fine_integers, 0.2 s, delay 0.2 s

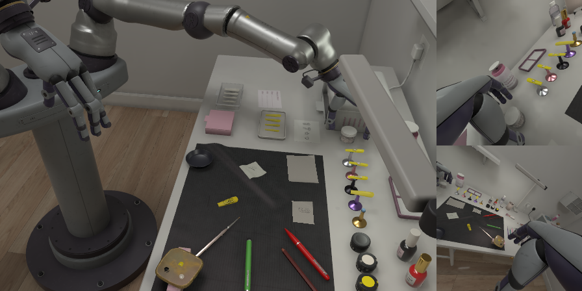R 566 -163 282, 0 0 -100, 98 20 0, 106, tips 16 -12 136, 28 115 137, 6 116 138, -18 116 134. L 785 450 41, 7 6 -100, -95 -30 -9, 73, tips 16 -6 137, 27 -96 138, 6 -96 138, -16 -97 134. Camera 1128 -383 660, -55 55 -63, 71 71 0
56561,-16286,28245,19895,24310,-3,10560,1640,-1206,13575,2838,11469,13733,550,11573,13786,-1762,11578,13387,78548,45001,4068,-24637,18023,-373,7331,1634,-647,13697,2659,-9613,13836,550,-9643,13791,-1594,-9719,13387

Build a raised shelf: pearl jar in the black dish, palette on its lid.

56559,-16294,28248,19898,24312,-1,10560,1640,-1205,13575,2838,11469,13733,550,11572,13786,-1762,11577,13388,78580,44932,3436,-24553,18130,-385,7335,1697,-603,13626,2658,-9705,13854,550,-9662,13794,-1634,-9669,13388
